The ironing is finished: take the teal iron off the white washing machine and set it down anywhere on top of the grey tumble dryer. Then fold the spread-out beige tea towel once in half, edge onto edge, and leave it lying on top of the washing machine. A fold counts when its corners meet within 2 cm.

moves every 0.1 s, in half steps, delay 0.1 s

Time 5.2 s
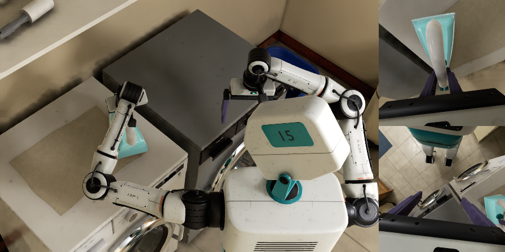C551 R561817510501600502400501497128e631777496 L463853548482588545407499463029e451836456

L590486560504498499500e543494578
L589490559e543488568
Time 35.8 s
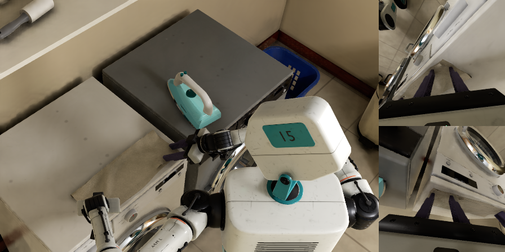C551 R503887525432568528462500407047e618814506 L448888468495588548401501489048e477804369

R510506512 L492504491e501476507
R510506512 L492504491e500466510
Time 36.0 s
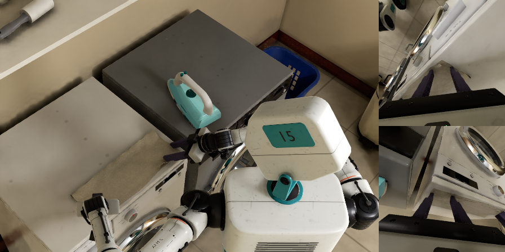C551 R504887526432568528462501407054e619814506 L448888467495588548401500489054e477803369

R509506511 L491504489e500462513
R508506509 Le497472513
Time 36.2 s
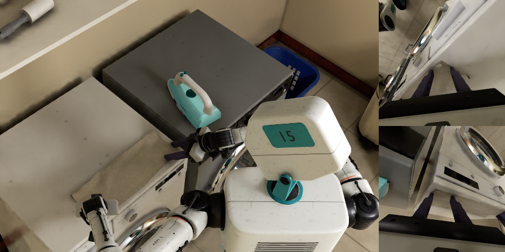C551 R504887527432568528462500407054e619814507 L447888466495588548401500489054e477800370

hold
hold
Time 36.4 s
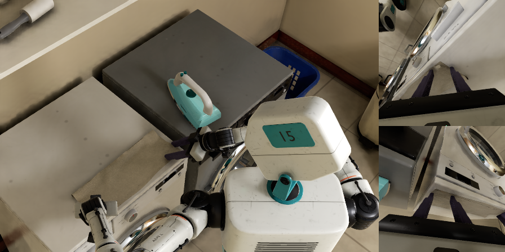C551 R505887527432568528462500407054e620813507 L447888466495588548401501489054e477797371

hold
R504494505 L496492498492500499500
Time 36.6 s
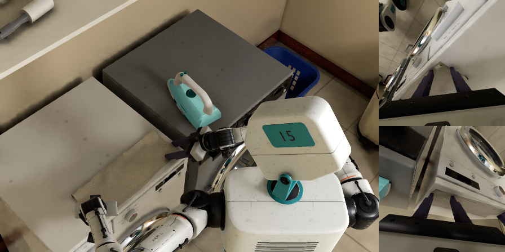C551 R505887527432568528462500407054e620813507 L447888466495588548401501489054e477797371

R505482503 L496480498486500499500
R503464500 L498466501482500500500
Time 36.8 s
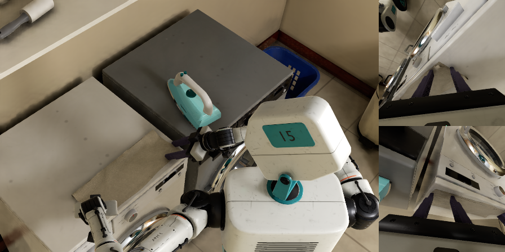C551 R505886527432568528462501407054e620813507 L446888465496589546401501488054e477796372

R504448499500502500507 L500454503477500498507
R513432497499504498500 L495436509477500498500
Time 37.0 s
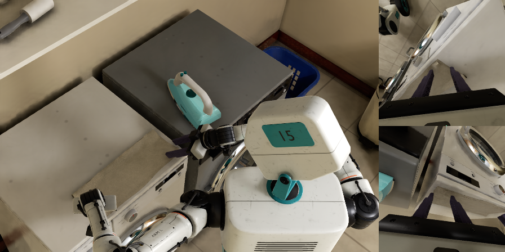C551 R505883528433568528462501408054e621810507 L446884465496592540401501488054e476792374

R523420497497508497513 L491426515480500498513
R525422495499508496500 L491428515483500498500e479496525
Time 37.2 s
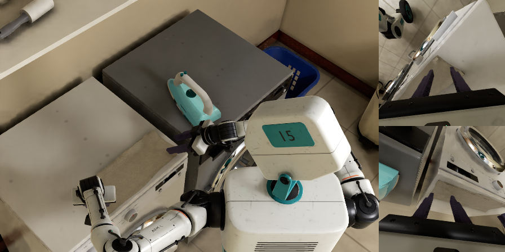C551 R507875527433569529460501408054e622805506 L446877466497595532401500488054e474788378

R523432497499508496514 L491436515487502497503e473520517
R517448496499506498500 L490450513490502498500e476516515
